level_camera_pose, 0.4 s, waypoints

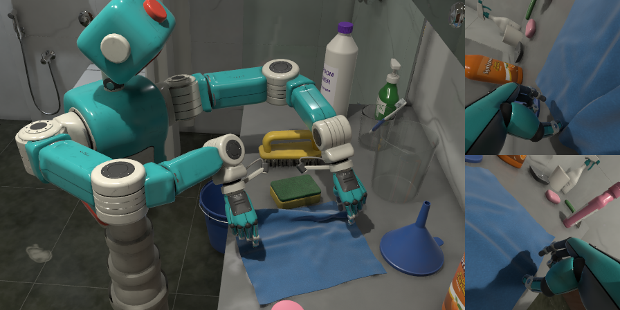R 38 612 607, 15 99 4, 27 0 -96, 21, tips 10 9 82, 10 52 83, 4 29 49, -6 27 43, -14 26 39. L 225 614 666, 15 99 5, -27 -1 96, 20, tips 10 -10 82, 10 -52 82, 4 -29 49, -6 -27 43, -14 -26 39. Camera 654, 0 58 82, 100 -1 0
R510653402515599504527500404021t500500500i500500500m500500500r500500500l500500500 L556653417515599505473499596020t500500500i500500500m500500500r500500500l500500500

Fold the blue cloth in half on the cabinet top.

R510654402515599504528500404021 L557654415515599505471500596020m500500499
